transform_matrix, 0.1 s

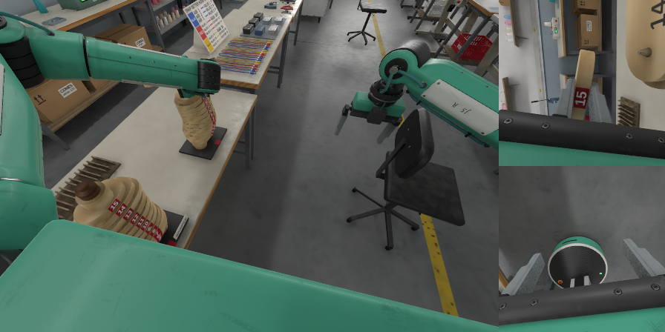R 611 -209 1054, 0 0 -100, -9 -100 0, 110. L 677 420 1120, 38 87 -31, -22 -23 -95, 19. Base. Camera 129 17 1457, 59 13 -80, 22 -98 0
right matrix: 0.996 -0.085 -0.003 0.611 -0.085 -0.996 0.004 -0.209 -0.003 -0.003 -1.000 1.054; gripper: 0.110
left matrix: 0.897 -0.225 0.380 0.677 -0.428 -0.234 0.873 0.420 -0.107 -0.946 -0.306 1.120; gripper: 0.019
base: 0.000 0.000 0.000

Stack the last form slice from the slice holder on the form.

right matrix: 0.996 -0.085 -0.003 0.611 -0.085 -0.996 0.005 -0.210 -0.003 -0.005 -1.000 1.054
left matrix: 0.933 -0.126 0.338 0.714 -0.354 -0.132 0.926 0.396 -0.073 -0.983 -0.167 1.105; gripper: 0.000
